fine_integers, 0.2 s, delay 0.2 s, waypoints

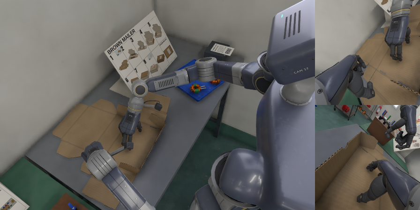R 527 25 16, 1 2 -100, -1 100 2, 88, tips 15 -5 124, 24 98 126, 7 98 125, -10 40 66, -22 39 59. L 545 205 103, 9 -5 -99, -88 46 -11, 29, tips 16 -16 107, 16 -77 108, 6 -44 75, -10 -40 66, -21 -39 59. Base. Camera 105 477 922, 35 -56 -75, -88 -47 -6
52690,2488,1621,-173,31293,269,8807,1511,-492,12432,2407,9790,12553,658,9840,12515,-1039,3993,6591,-2163,3928,5925,54464,20548,10325,-15921,26429,-1453,2927,1618,-1626,10727,1612,-7743,10772,602,-4361,7470,-952,-4015,6611,-2139,-3947,5943,0,0,0

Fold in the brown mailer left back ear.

52619,2377,-240,-105,31391,-6,8408,1594,348,12529,2402,9793,12551,422,10735,12619,-1048,3995,6593,-2090,3940,5929,62275,24296,6656,-14121,27434,-1724,2964,1626,-1636,10730,1577,-7681,10730,603,-4369,7453,-953,-4019,6615,-2116,-3945,5877,-1,17,0
